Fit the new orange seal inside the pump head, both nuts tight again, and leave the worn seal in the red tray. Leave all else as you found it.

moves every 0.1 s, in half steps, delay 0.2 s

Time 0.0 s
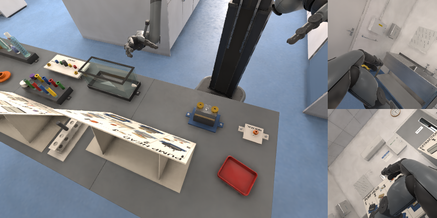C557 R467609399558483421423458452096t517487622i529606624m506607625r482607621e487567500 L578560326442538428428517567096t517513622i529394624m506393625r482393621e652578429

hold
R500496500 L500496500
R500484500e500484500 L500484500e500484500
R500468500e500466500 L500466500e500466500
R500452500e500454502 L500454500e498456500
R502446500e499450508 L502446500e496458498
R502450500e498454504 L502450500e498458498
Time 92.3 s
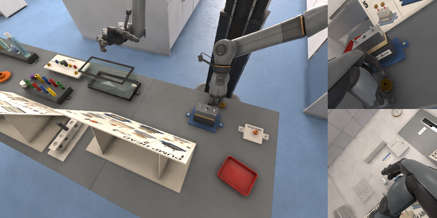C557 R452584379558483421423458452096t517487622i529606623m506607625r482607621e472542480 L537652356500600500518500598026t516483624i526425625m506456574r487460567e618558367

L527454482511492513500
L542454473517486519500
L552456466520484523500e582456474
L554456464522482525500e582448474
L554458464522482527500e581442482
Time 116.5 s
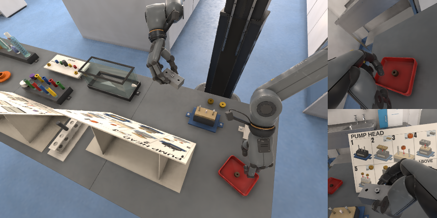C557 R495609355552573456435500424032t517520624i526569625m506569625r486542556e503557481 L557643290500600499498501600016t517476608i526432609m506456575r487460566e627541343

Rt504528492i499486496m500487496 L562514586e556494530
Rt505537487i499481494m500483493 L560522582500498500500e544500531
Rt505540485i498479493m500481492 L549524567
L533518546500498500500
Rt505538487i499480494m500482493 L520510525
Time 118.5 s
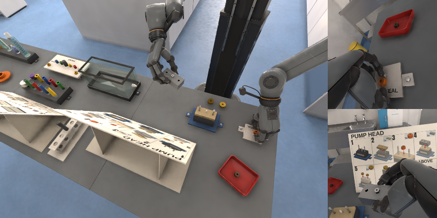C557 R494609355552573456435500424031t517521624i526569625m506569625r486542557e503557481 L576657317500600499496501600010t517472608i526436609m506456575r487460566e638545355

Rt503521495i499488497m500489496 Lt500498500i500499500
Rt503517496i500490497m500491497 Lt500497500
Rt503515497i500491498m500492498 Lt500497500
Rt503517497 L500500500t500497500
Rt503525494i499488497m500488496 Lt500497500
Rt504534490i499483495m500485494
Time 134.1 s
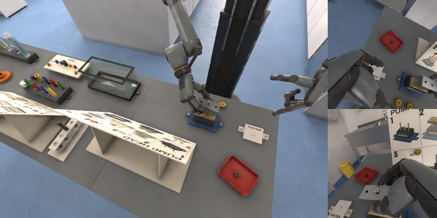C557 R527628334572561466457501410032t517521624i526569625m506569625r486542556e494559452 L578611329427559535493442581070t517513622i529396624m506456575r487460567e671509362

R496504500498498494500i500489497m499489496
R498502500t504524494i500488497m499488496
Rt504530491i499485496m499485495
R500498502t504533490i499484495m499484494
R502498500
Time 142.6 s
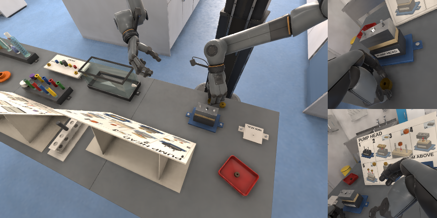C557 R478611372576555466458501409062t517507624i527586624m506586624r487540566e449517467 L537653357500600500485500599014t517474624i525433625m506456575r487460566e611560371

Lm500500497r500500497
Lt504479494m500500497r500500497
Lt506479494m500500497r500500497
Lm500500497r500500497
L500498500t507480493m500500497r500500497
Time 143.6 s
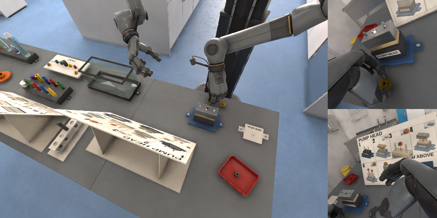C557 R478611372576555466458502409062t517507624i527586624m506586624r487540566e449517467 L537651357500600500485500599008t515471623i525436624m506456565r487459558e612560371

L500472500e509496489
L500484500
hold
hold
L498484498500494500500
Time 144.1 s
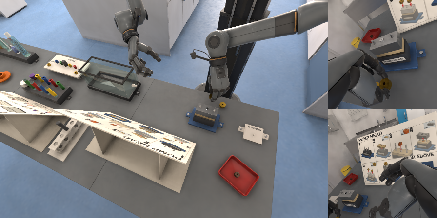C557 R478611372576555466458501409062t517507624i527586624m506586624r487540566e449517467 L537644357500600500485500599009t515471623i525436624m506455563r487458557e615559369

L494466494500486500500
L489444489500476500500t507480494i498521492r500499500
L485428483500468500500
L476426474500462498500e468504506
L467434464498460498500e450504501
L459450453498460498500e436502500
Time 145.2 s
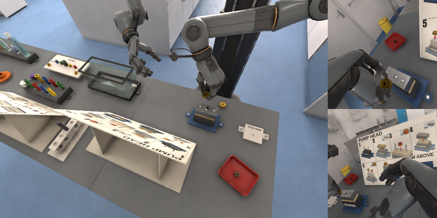C557 R478611372576555466458501409062t517507624i527586624m506586624r487540566e449516467 L525621342500600500437500578010t516471623i525436624m506455563r486457557e597560371

L493502490498490500500
hold
hold
hold
hold
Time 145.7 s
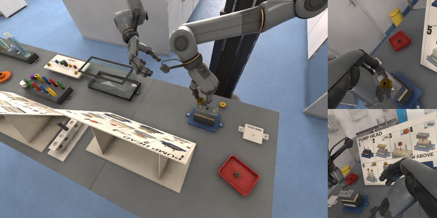C557 R478611372576555466458502409062t517507624i527586624m506586624r487540566e449517467 L520622337500600500425500567010t517471623i525436624m506455563r486457557e588558371

L500504500
L500510500
L500516500
L500518500500500498500
L500518500
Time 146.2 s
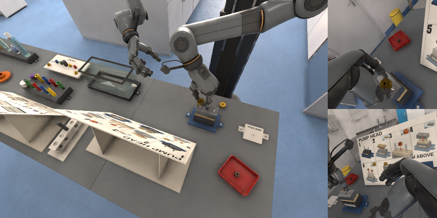C557 R478611372576555466458501409062t517507624i527586624m506586624r487540566e449517467 L520623337500600500426500567010t517471623i525436624m506455563r486457557e588558371

L500516500
L500512500
L500506500
hold
hold
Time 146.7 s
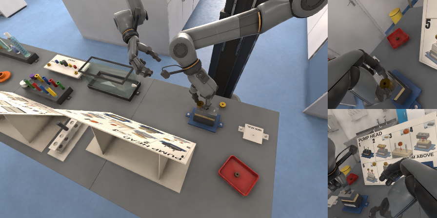C557 R478611372576555466458501409062t517507624i527586624m506586624r487540566e449517467 L520628337501600500426501567010t516471623i525436624m506455563r486457557e586557372

hold
L500504500
L500508500502508500500
L500506500502546500500
L500504500502588502500e583506456
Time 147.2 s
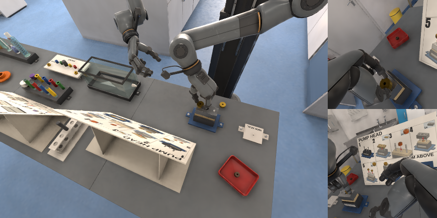C557 R478611372576555466458501409062t517507624i527586624m506586624r487540566e449516467 L520629337501600500426501567010t516471623i525436624m506455563r486457557e586557372

L502502500502608502500
L502502498502614502500e599480427
L500502498502614502500
L500502498504612502500e579450420
L500502498504610502500
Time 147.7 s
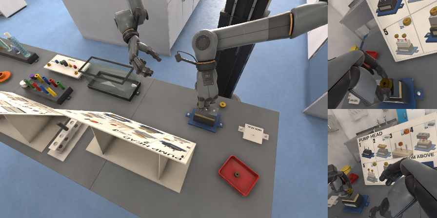C557 R478611372576555466459501409062t517507624i527586624m506586624r487540566e449517467 L521629337502600500502500600010t517471623i525436624m506455563r486457557e605556360

L500502498504612502500t504484495i499516494e549432419
L498502498504612502500t501494499i499505499
L500500498504596502500t500501500i500499500e507432431
L500502500502518502500t500501500i500499500
L500502500500436500500t500502500i500499500e499544544
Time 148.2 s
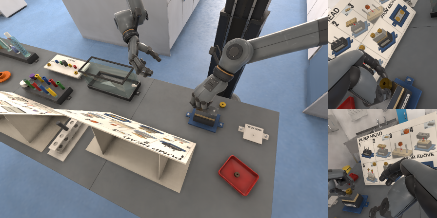C557 R478611372576555466458501409062t517507624i527586624m506586624r487540566e449517467 L521629337502600500587499550011t516472623i525435624m506455563r486457557e620541339

L500500504500396500500t500502500i500498500
L500498504498386500500t501507500i501494500m500500502r500501502e461570581
L500500502496384498500t501509500i501492500m500500506r500501505
L498500500496384496500t500496500i500502500m500501511r500502510e424556583
L500500502498384496500t500494500i499508500r500502508
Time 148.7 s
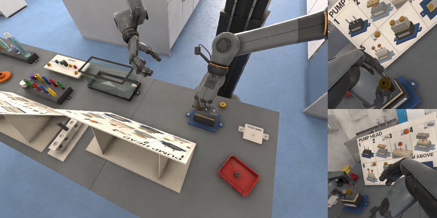C557 R478611373576555466458501409062t517507624i527586624m506586624r487540566e449516467 L521629338500600501531499595022t517480623i526428625m506455566r487458559e614552353

L498498502496384498500i499510500
L500498504496384498500t500496500i500504500e394510565
L500500506498400496500i500499500
L502500504500478496500t500499500
L504500500500562498500t501494498i499510497m500500499r500500499
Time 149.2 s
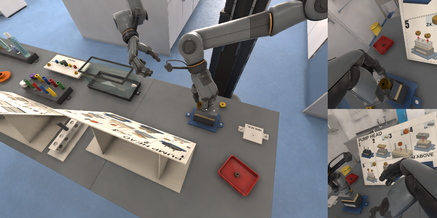C557 R478611372576555466458501409062t517507624i527586624m506586624r487540566e449516467 L520629337500600500441500581012t517473623i525434625m506456574r487460567e594558368

L508500497500602500500t501486496i498520494m500500497r500500497e596496443
L508500499502610502500t502479493i498524491e597482427
L506500498504610502500m500500497r500500497e593466421
L504500498502612500500t501478493m500500497r500500497
L504500496502612500500t502479493i498521492m500500497r500500497e569440419
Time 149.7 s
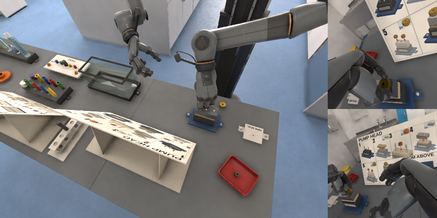C557 R478611372576555466458502409062t517507624i527586624m506586624r487540566e449517467 L520629337501600500502500600008t517471623i525436624m506456572r487460564e605557361

L506500494502610502500t502484495i499516494
L505500492504610502500t502495499i500505499m500500501r500500501e530424418
L503500490504596502500t501501500i500499500m500500502r500500502e509428427
L503500492502518502500t501502500i500499500e505484484
L502500494500434500500t499502500i500499500e501544544
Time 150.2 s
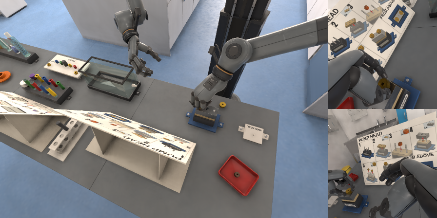C557 R478611372576555466458501409062t517507624i527586624m506586624r487540566e449517467 L521630338502600499587499549009t517471623i525435625m506456569r487460562e620541340

L500500502500394500500t500502500i500500499
L500498502498386498500t500506500i500496499m500500501r500500501e462572583
L500498502496384498500t500509500i501491500m500500503r500500502
L498500500496384498500t500497500i500497500m500500504r500500504e423554583
L498500500496384498500t500495501i500498501r500500503
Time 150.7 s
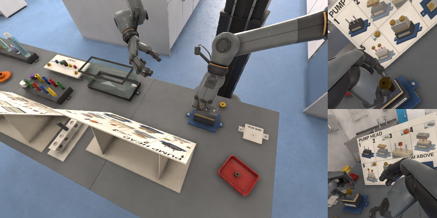C557 R478611372576555466459501409062t517507624i527586624m506586624r487540566e449517467 L521629337501600501540499592017t517477623i526430624m506456571r487460563e617549349

L498498500498386498500i500499500
L498498504498386496500t500495500e392510565
L498498504498400496500t500498499i500503499
L498498502498476498500t501492498i499510499m500500499r500500498
L502500498500560500500t502485495i499517496m500500497r500500497
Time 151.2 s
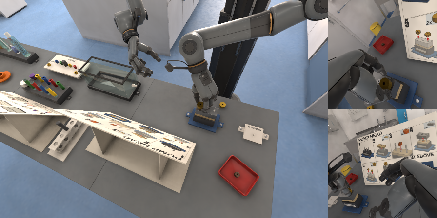C557 R478611372576555466458501409062t517507624i527586624m506586624r487540566e449517467 L520629338500600501442500581015t517473624i526426625m506456575r487460567e595559369

L508502495500602500500t502480493i498520494r500500497e596496441
L510500497502612500500t502481493m500500497r500500497e599480425
L508500495502612500500t502479493i499517494m500500497r500500497e595464419
L506500494502612502500m500500497r500500497e585452418
L505500492502612502500m500500497r500500497
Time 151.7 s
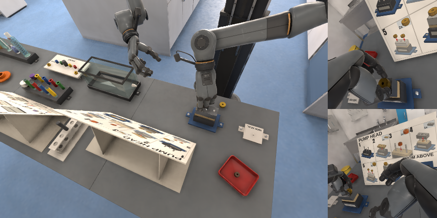C557 R478611372576555466458501409062t517507624i527586624m506586624r487540566e449517467 L520629338501600500502500600007t517469622i525434624m506456571r487460563e605557361

L503500490502612502500t502484495i499512496e552432418
L503500490502612502500t501495499i500504499m500500501r500500501e528424416
L501500488502596502500t501500500i500499500r500500502
L501500490502518500500t500501500i500499500
L500500494500436500500t499501500i500499500
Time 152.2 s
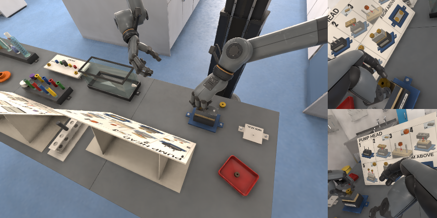C557 R478611372576555466459501409062t517507624i527586624m506586624r487540566e449517467 L521630338501600499590499543009t518470623i525433624m506456569r487460561e621538337

L500500502500396500500t499501500i500499500e483568573
L500498504498388500500t500506500i500494501m500500501r500500501
L498498502496386498500t501511500i501491501m500500503r500500503e439564582
L498500502496386498500t500498500i500500501m500500505r500500505
L496500502496386498500t500495500i499509500e409540578
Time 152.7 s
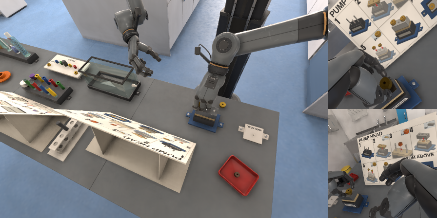C557 R478611372576555466459501409062t517507624i527586624m506586624r487540566e449517466 L521629337501600501530499596020t517478623i526427625m506456571r487460563e614553354

L496500502498386498500i499512500
L496498502498386498500t500496500i499505500m500500501
L496498504498402496500t501500500
L498498504498480496500t501492498i499508497m500500499r500500499
L500498500500562500500t502484495i499518493m500500497r500500497e556500466
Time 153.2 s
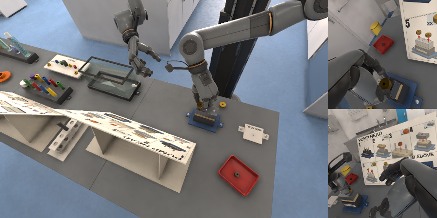C557 R478611372576555466458501409062t517507624i527586624m506586624r487540566e449517467 L520629337500600501435500576012t517473624i525433625m506456575r487460566e590558372

L504500498502602502500t502479493i498524491
L506500498502612502500t502482495i498520493m500500497r500500497e599482429
L504498498502612502500t503480493i498521492m500500497r500500497
L502498498502612502500m500500497r500500497e583454418
L502500496502612502500m500500497r500500497
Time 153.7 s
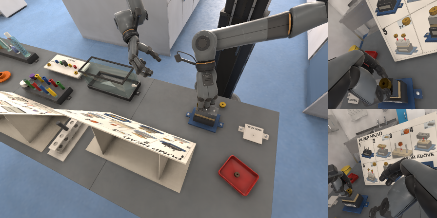C557 R478611372576555466458501409062t517507624i527586624m506586624r487540566e449517467 L521630337501600500502500600009t516471623i525435625m506456571r487460563e605557362

L502498494502612502500t503485496i499516495e550432414
L502498494502612502500t501495499i499505499m500500501r500500501
L500498494504604502500t500501500i500499500
L500498494504566502500t500501500i500499500e494446448
L500498494t500502500i500499500
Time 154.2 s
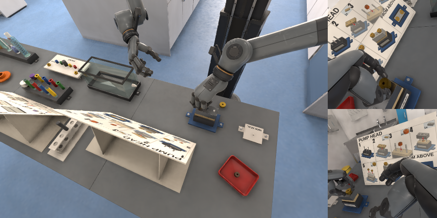C557 R478611372576555466458501409062t517507624i527586624m506586624r487540566e449517467 L521630337502600499587499549010t516471623i525434625m506456569r487460560e621542341

Lt500503500i500499499
Lt500506500i500495499m500500501r500500501
Lt501508501i501492500m500500503r500500503
Lt501507501i501494501m500500504r500500504
L498500496m500500504r500500504
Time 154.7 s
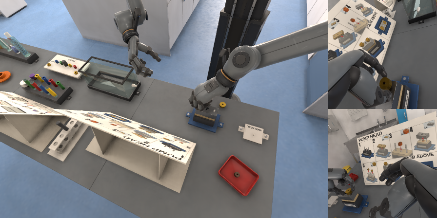C557 R478611372576555466459501409062t517507624i527586624m506586624r487540566e449516466 L521630337501600500595499532018t516476623i526429624m506456570r487460562e620535334

hold
Lt500501500
hold
hold
hold
